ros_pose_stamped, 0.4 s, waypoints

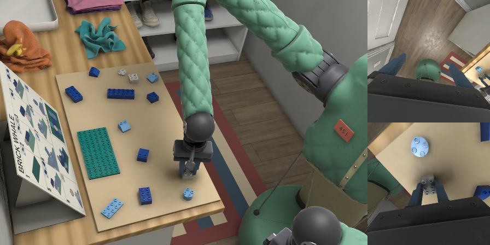R 578 -281 34, 0 0 -100, 79 -61 0, 30. L 719 151 240, 0 0 -100, 0 -100 0, 110. Camera 1238 229 1134, -52 -45 -73, -75 64 14
right_pose: {position: {x: 0.5782, y: -0.2810, z: 0.0345}, orientation: {x: 0.897, y: 0.442, z: 0.000, w: 0.000}}
right_gripper: {position: 0.0304}
left_pose: {position: {x: 0.7193, y: 0.1509, z: 0.2405}, orientation: {x: -1.000, y: 0.000, z: 0.001, w: 0.001}}
left_gripper: {position: 0.1100}

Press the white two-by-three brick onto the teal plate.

right_pose: {position: {x: 0.5774, y: -0.2818, z: 0.0606}, orientation: {x: 0.897, y: 0.442, z: 0.002, w: 0.002}}
right_gripper: {position: 0.0209}
left_pose: {position: {x: 0.7193, y: 0.1511, z: 0.2405}, orientation: {x: -1.000, y: 0.000, z: 0.000, w: 0.000}}
